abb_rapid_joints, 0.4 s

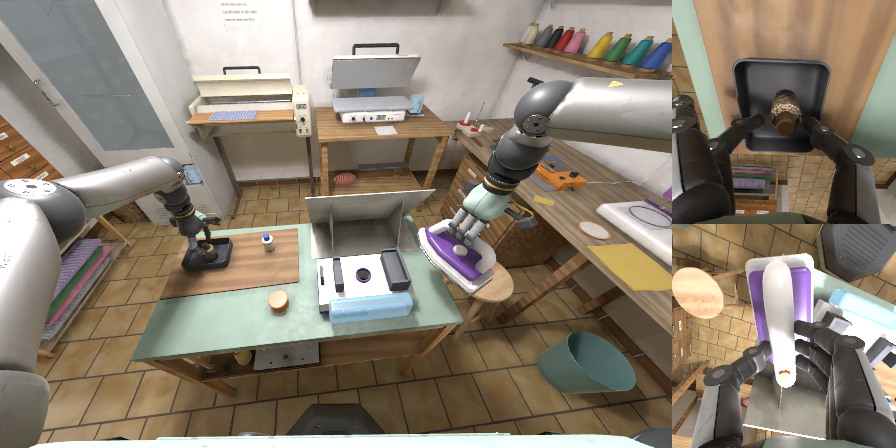R joints 131 50 -131 105 -77 22 17, 516 -339 278, 0 0 -100, -51 86 0, 22, tips 0 -21 145, 23 18 146, 0 18 146, -23 18 146. L joints 93 37 -126 48 -65 24 111, 644 456 89, 0 1 -100, -100 -9 0, 44, tips 0 31 144, 23 -97 134, 0 -30 146, -23 -96 135. Torso joints 755. Base. Camera 138 -1 704, 70 -1 -71, -1 -100 0
T_ROB_R: MoveAbsJ [131.1,50.0,-130.7,104.6,-76.6,22.3,17.5], vmax, fine, tool0;
T_ROB_R: g_MoveTo 21.8;
T_ROB_R: Set_thumb [0.0,-21.3,144.7];
T_ROB_R: Set_index [23.0,18.1,146.3];
T_ROB_R: Set_middle [0.0,18.2,146.3];
T_ROB_R: Set_ring [-23.0,18.2,146.3];
T_ROB_L: MoveAbsJ [93.4,36.5,-125.6,48.0,-65.5,23.5,111.2], vmax, fine, tool0;
T_ROB_L: g_MoveTo 43.7;
T_ROB_L: Set_thumb [0.0,31.2,144.2];
T_ROB_L: Set_index [23.0,-96.7,134.2];
T_ROB_L: Set_middle [0.0,-30.2,146.3];
T_ROB_L: Set_ring [-23.0,-95.8,135.1];
Set_torso [755.2];
Set_base [0.0,0.0,0.0];

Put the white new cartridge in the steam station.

T_ROB_R: MoveAbsJ [131.4,50.0,-130.5,104.7,-76.9,22.5,17.5], vmax, fine, tool0;
T_ROB_R: g_MoveTo 6.7;
T_ROB_R: Set_thumb [0.0,9.3,129.8];
T_ROB_R: Set_index [23.0,0.2,139.3];
T_ROB_R: Set_middle [0.0,1.7,140.0];
T_ROB_R: Set_ring [-23.0,1.7,139.9];
T_ROB_L: MoveAbsJ [96.3,37.6,-124.9,50.3,-68.2,23.0,111.0], vmax, fine, tool0;
T_ROB_L: g_MoveTo 42.7;
T_ROB_L: Set_thumb [0.0,31.2,145.2];
T_ROB_L: Set_index [23.0,-103.0,129.0];
T_ROB_L: Set_middle [0.0,-29.1,146.3];
T_ROB_L: Set_ring [-23.0,-101.6,130.2];
Set_base [0.0,0.1,0.0];
